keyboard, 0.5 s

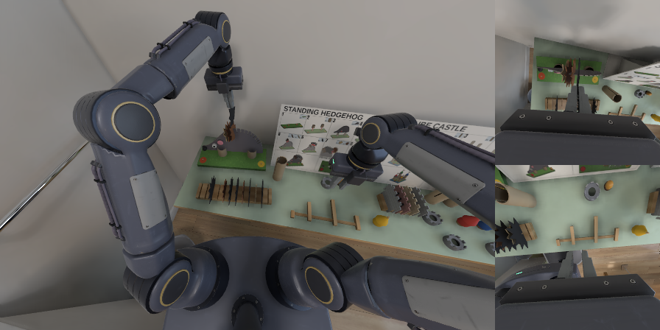R 282 457 249, 0 100 0, 98 0 -19, 16. L -63 357 525, 9 99 13, 99 -8 -8, 2. Base. Head 0 54. Camera 682, 0 82 58, 100 0 0

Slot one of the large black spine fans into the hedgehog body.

L> d8 f39 w8 x2
